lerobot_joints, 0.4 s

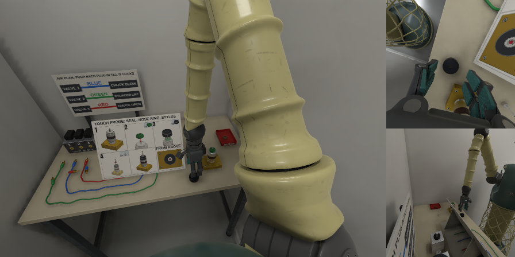R joints 142 14 -14 135 -21 -5 -63, 485 -365 93, -1 0 -100, 90 -43 -1, 66. Torso joints 780. Base. Head -40 40. Camera 118 -55 738, 59 -49 -64, -64 -77 0
{"j1.pos": 141.8, "j2.pos": 13.8, "j3.pos": -14.0, "j4.pos": 135.1, "j5.pos": -21.4, "j6.pos": -5.4, "j7.pos": -62.9, "grip.pos": 59, "t1.pos": 780.0, "forward.pos": 0.0, "left.pos": 0.0, "turn_left.pos": 0.0, "pan.pos": -39.5, "tilt.pos": 40.0}

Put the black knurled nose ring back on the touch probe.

{"j1.pos": 136.2, "j2.pos": 14.1, "j3.pos": -13.5, "j4.pos": 133.8, "j5.pos": -21.6, "j6.pos": -0.8, "j7.pos": -62.5, "grip.pos": 59, "t1.pos": 780.2, "forward.pos": 0.1, "left.pos": 0.0, "turn_left.pos": 0.0, "pan.pos": -39.4, "tilt.pos": 39.9}
